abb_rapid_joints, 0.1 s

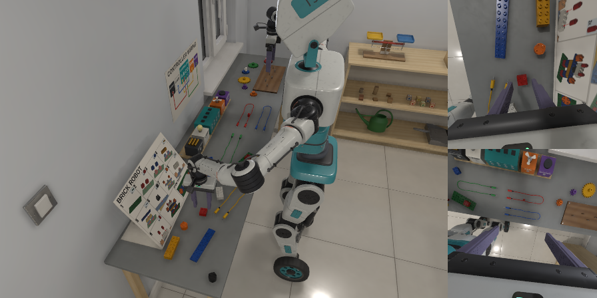R joints 94 96 -65 127 -72 113 -145, 270 -410 1096, 0 0 -100, 0 -100 0, 128. L joints 77 65 -106 99 79 -64 -49, 420 368 792, 0 0 -100, 100 7 0, 52. Torso joints 400. Base. Camera 66 1166 1897, 22 -71 -67, -96 -27 -3
T_ROB_R: MoveAbsJ [94.2,96.2,-65.3,127.4,-71.8,112.7,-145.2], vmax, fine, tool0;
T_ROB_R: g_MoveTo 128.0;
T_ROB_L: MoveAbsJ [77.0,65.0,-105.7,98.9,79.2,-63.7,-48.5], vmax, fine, tool0;
T_ROB_L: g_MoveTo 51.6;
Set_torso [400.5];
Set_base [0.0,0.0,0.0];

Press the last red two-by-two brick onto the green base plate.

T_ROB_L: MoveAbsJ [76.9,65.0,-105.7,99.0,79.0,-63.7,-48.4], vmax, fine, tool0;
Set_base [0.1,-0.1,0.0];
